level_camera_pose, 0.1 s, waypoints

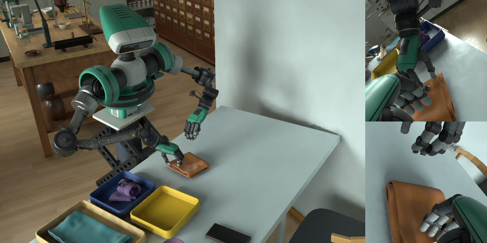R -101 1040 1544, 14 99 1, 99 -14 3, 28, tips 15 25 124, 21 68 125, 4 69 125, -12 69 122, -27 71 109. L -5 962 1657, -7 99 -8, 68 10 73, 46, tips 15 -16 124, 21 -77 125, 4 -77 125, -13 -78 122, -27 -79 110. Base. Camera 1075, -3 47 88, 100 6 0
R475760636514599501599486503028t500500500i500500500m500500500r500500500l500500500 L499741664493599492568510573046t500500500i500500500m500500500r500500500l500500500 B500500500

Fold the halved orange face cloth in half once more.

R475762636514599501599486503028t500499500i499499500m500499501 Lm500501500r500501500
